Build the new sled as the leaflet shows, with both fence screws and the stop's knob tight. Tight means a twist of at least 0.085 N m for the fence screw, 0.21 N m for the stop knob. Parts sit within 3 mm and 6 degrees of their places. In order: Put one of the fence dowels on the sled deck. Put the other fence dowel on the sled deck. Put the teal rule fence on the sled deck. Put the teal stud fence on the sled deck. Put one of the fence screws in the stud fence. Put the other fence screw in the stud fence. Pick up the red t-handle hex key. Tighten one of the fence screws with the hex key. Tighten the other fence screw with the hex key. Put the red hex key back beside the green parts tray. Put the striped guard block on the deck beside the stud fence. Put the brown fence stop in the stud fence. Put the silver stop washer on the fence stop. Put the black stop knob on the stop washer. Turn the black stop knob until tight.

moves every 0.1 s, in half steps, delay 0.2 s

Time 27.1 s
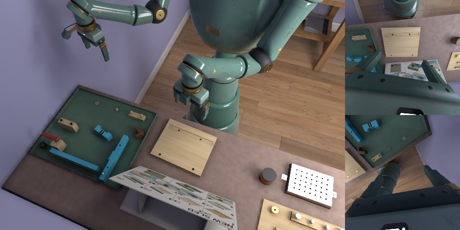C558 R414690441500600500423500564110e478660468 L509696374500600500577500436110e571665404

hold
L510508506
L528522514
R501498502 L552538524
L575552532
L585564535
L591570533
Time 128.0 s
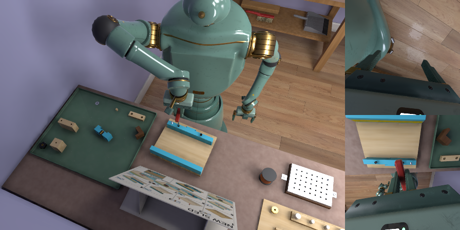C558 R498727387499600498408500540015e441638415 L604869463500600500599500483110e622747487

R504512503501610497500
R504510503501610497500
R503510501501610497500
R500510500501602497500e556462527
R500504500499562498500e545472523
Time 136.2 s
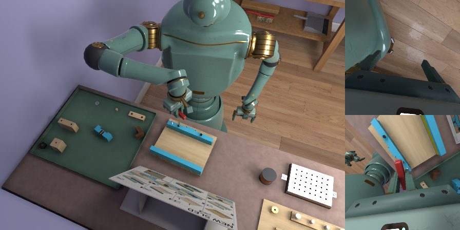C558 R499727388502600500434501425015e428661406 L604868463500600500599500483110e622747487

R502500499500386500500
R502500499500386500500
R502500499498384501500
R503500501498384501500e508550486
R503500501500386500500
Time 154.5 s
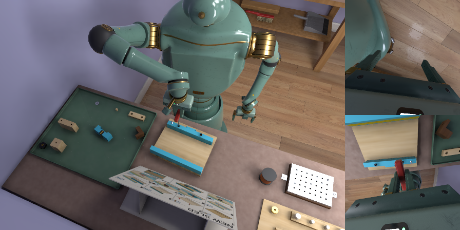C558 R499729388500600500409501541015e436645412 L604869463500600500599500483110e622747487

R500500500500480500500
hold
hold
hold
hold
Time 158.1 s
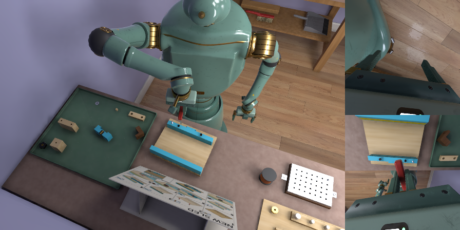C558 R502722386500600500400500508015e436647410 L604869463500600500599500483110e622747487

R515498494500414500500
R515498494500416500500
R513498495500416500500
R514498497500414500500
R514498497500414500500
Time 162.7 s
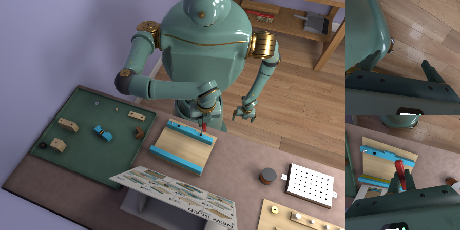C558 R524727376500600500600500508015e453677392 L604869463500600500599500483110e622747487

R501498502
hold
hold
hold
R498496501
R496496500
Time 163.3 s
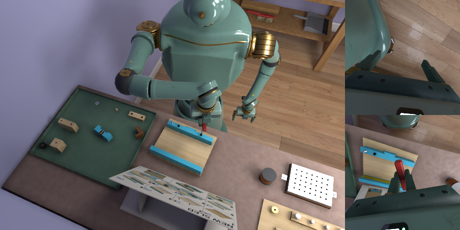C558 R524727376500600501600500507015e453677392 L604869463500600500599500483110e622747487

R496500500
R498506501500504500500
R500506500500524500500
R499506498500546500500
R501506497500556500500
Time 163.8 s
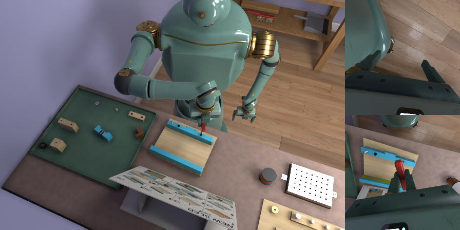C558 R523727376500600501600500504015e453677392 L604869463500600500599500483110e622747487

R502506499498558501500
R501506502498558501500
R499506503498558501500
R498506501500558500500
R496508500500558500500
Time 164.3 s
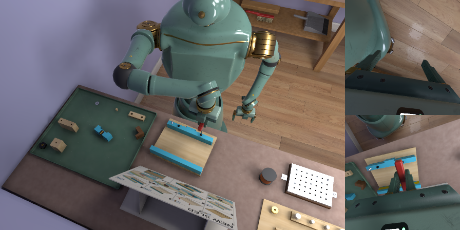C558 R523727376500600500588500453015e453671393 L604869463500600500599500483110e622747487

R497508499500558500500
R499508498500558500500
R499506498499558503500
R500506500499554503500
R500506500498534501500
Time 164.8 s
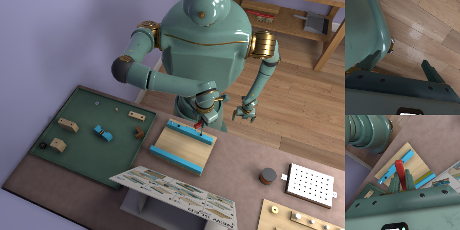C558 R523727376501600501550500414015e453664395 L604869463500600500599500483110e622747487

R497506499498512501500
hold
R499506498
R499506498499508503500
R500510500499548503500
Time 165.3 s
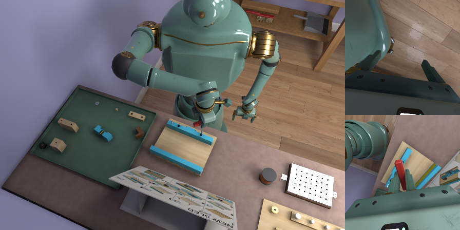C558 R523727376501600500531500405015e454661396 L604869463500600500599500483110e622747487

R500512500499592503500
R503510501500610500500
R503510501500612500500
R500512500500612500500
R500512500500614500500
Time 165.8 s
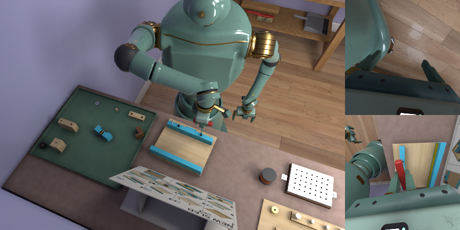C558 R523728376500600500464500407015e457654399 L604869463500600500599500483110e622747487

R502512499500614500500e522474515
R503512501499614503500e515488507
R503508501500614500500e507498501
R502506499500612500500e496504497
R502506499500612500500e501504497
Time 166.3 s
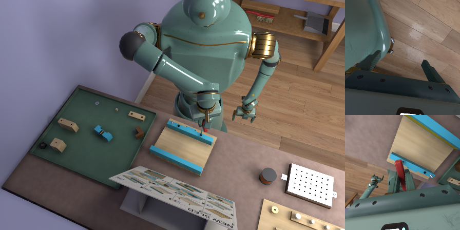C558 R523728376500600500401500488015e463645403 L604869463500600500599500483110e622747487

R503508501500612500500e503498501
R501506502499612498500
R501506502499614498500
R503506501502614499500
R503506501502604499500
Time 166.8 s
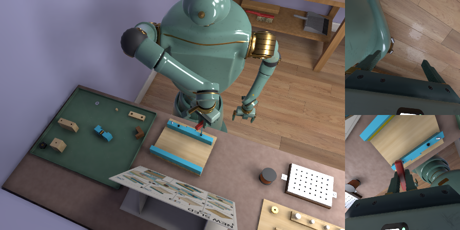C558 R523728376501600500451501587015e466641406 L604869463500600500599500483110e622747487

R503502501500564500500
R503498501500522500500
R502494499
R501490502501492497500e483506493
R501492502499452498500e464526476
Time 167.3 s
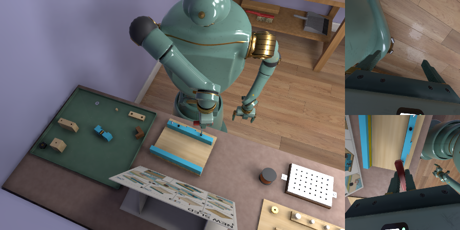C558 R523728376500600500499500600015e472636410 L604869463500600500599500483110e622747487

R498498501500408500500e457540467
R498500501500388500500
R499500503500384500500
R499500503500386500500
R498500501500386500500
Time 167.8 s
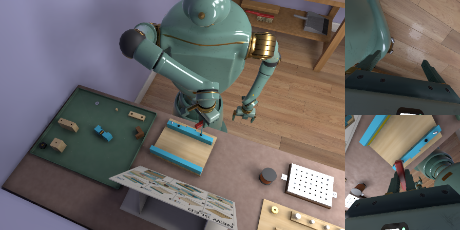C558 R524727376501600500427500568015e461646403 L604868463500600500599500483110e622747487

R498500501500384500500
R499500503500384500500
R501500502500386500500
R500500500501386502500
R500500500498384501500
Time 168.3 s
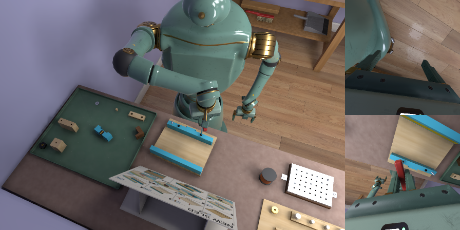C558 R523727376501600500403501475015e455658397 L604869463500600500599500483110e622747487

R500500500498384501500
R497500499500386500500
R499500498500386500500
R499502498500386500500
R500500500500384500500
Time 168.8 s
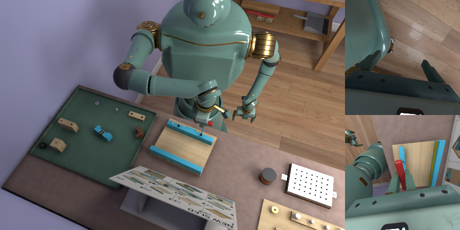C558 R523727376500600500490500400015e453674393 L604869463500600500599500483110e622747487

R502500499498384501500
R502500499498386501500
R501500502500386500500
R501500502500384500500
R501500502500384500500e515550499
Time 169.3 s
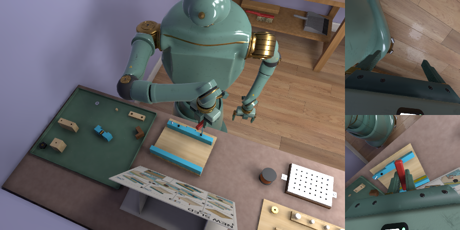C558 R524727376500600500578500438015e454684391 L604869463500600500599500483110e622747487

R501500502500386500500e513538500
R500502500498386501500e503512501
R500502500500392500500e500500500
R502504499500434500500
R503508501499478498500
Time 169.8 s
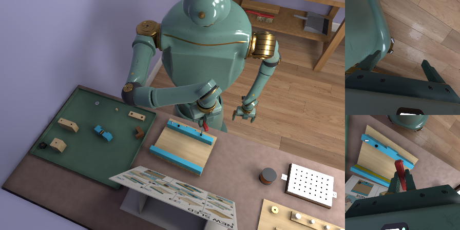C558 R523727376500600500591500542015e456694391 L604869463500600500599500483110e622747487

R501510502
R503512501501510497500
R503508501502550499500
R501508502499586498500
R501508502499566498500
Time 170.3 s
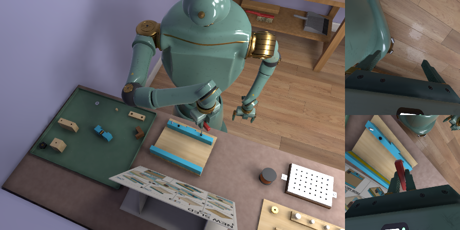C558 R523728376499600500589501546015e456693391 L604869463500600500599500483110e622747487

hold
hold
R500508500502502499500
hold
R501508502501510497500
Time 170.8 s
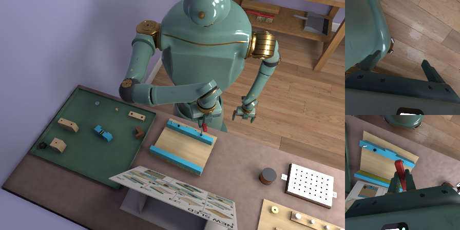C558 R523728376499600499598501519015e455689391 L604869463500600500599500483110e622747487

R501508502501546497500
R501508502502586499500
R500508500502606499500e495466503
R500508500502610499500
R499508503502610499500
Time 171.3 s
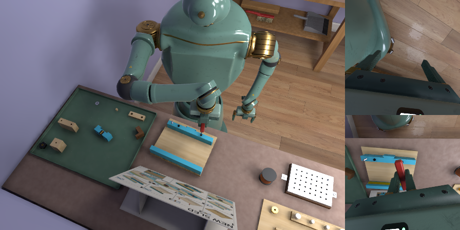C558 R523728376500600499594500466015e453682391 L604869463500600500599500483110e622747487

R499508503500608500500
R501508502500608500500
R503508501502610499500
R503508501501610497500
R501508502499610498500
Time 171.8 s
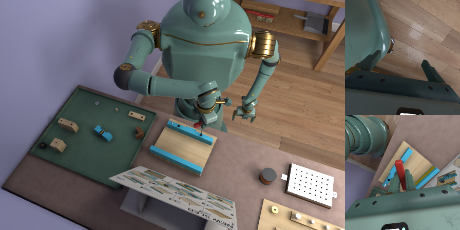C558 R523728376499600500519500402015e454669394 L604869463500600500599500483110e622747487

R501508502499608498500
R502508499500608500500
R502508499500610500500
R500508500500610500500
R500508500500610500500
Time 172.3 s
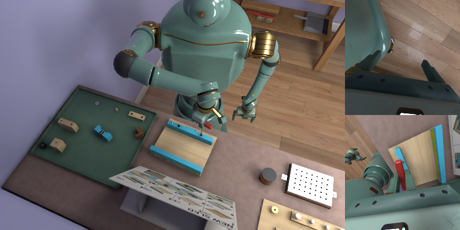C558 R523728376499600500426500433015e457657398 L604869463500600500599500483110e622747487

R501506502500608500500
R501506502500608500500
R501506502500610500500e520472516
R501506502502610499500e510490506
R501506502502610499500e508490507
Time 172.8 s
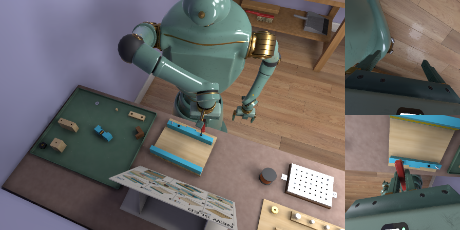C558 R523728376500600500402500518015e461647402 L604869463500600500599500483110e622747487

R501506502502610499500
R501506502502608499500
R501506502502608499500
R501506502500602500500
R501502502500564500500
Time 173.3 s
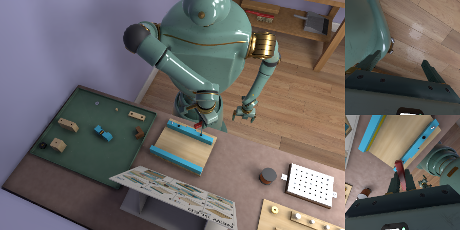C558 R523728376500600500464500593015e467641407 L604869463500600500599500483110e622747487

R500498500502524499500
R500496500
R501492502500494500500e487506493
R502494504500452500500e468522479
R499498503502408499500
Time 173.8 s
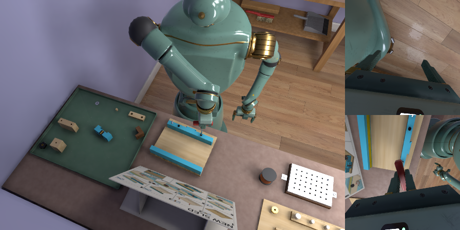C558 R523728376500600500502500600015e471636410 L604869463500600500599500483110e622747487

R497498499500388500500
R500498500499384498500
R501500502500386500500
R498500501500386500500
R498500501500386500500
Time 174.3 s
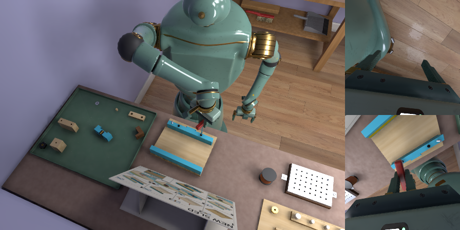C558 R523727376501600500421500562015e461646403 L604869463500600500599500483110e622747487

R496500502500386500500
R498500501500384500500
R498500501500384500500
R498500501500386500500
R497500499498386501500
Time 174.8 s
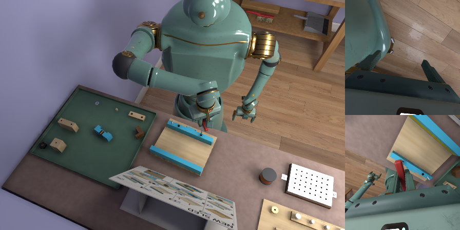C558 R523727376501600501410501457015e454660396 L604869463500600500599500483110e622747487

R500500500498384501500
R502502499500384500500
R502502499500386500500
R502500499498386501500
R503498501498384501500
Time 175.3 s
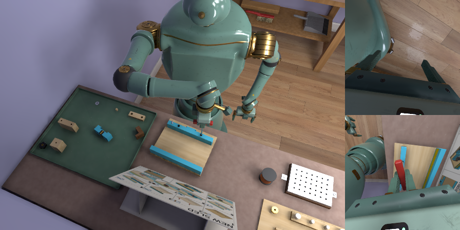C558 R523727376500600501499501400015e452674393 L604869463500600500599500483110e622747487

R503498501500384500500
R500500500500386500500
R500500500498386501500
R501500502498384501500e512550498
R501500502500384500500
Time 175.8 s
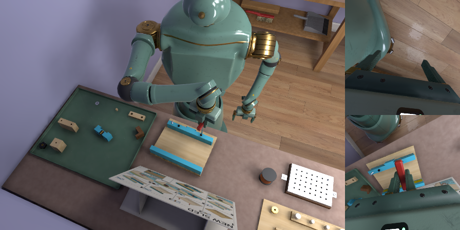C558 R523727376500600500589500454015e454686391 L604869463500600500599500483110e622747487

R500502500500386500500e504520500
R500502500500394500500e500502500
R501502502500434500500
R501508502500478500500
R501510502
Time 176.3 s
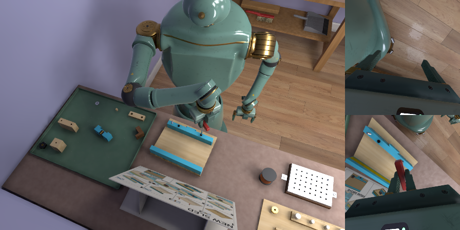C558 R523728376500600500583500555015e456695391 L604869463500600500599500483110e622747487

R501510502499508498500
R501510502501550497500
R500512500502586499500
R500508500502564499500
R500506500500526500500
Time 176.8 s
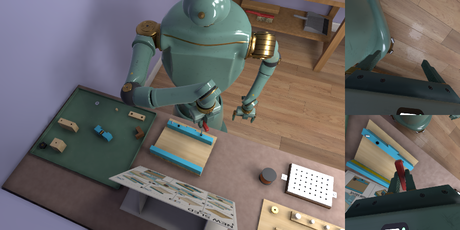C558 R523728376500600499594500535015e455694391 L604869463500600500599500483110e622747487

hold
hold
R499506503500548500500
R499506503500598500500e492468502
R499506503502614499500
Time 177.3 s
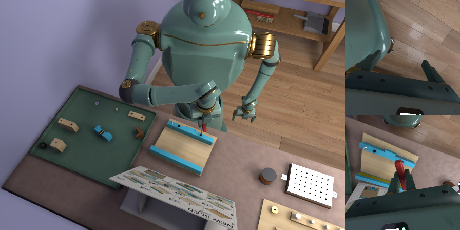C558 R523728376500600499599500511015e454690391 L604869463500600500599500483110e622747487

R499506503502614499500
R499506503502616499500
R499506503502616499500
R501506502503616501500
R501506502503616501500e509458509
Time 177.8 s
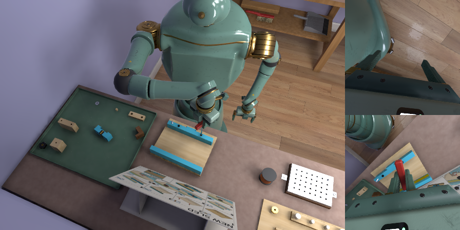C558 R523728376500600499548499412015e452674393 L604869463500600500599500483110e622747487

R501506502500616500500
R499506503500616500500
R501506502502616499500
R501506502502616499500
R501506502500616500500
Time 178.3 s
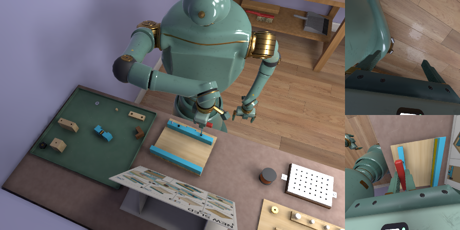C558 R523729376500600500444500417015e455661396 L604869463500600500599500483110e622747487

R501506502500616500500
R503506501502616499500
R503508501502616499500
R503508501500616500500
R503506501500616500500e513482511
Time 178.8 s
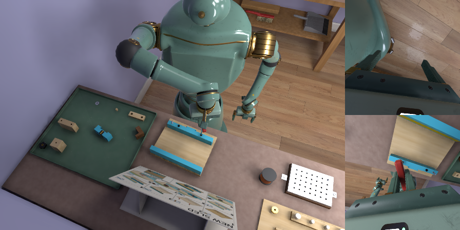C558 R523729376500600500401500512015e461648402 L604869463500600500599500483110e622747487

R503506501502616499500e510492506
R500506500501616497500
R503506501499618498500
R503506501500610500500
R503500501500568500500
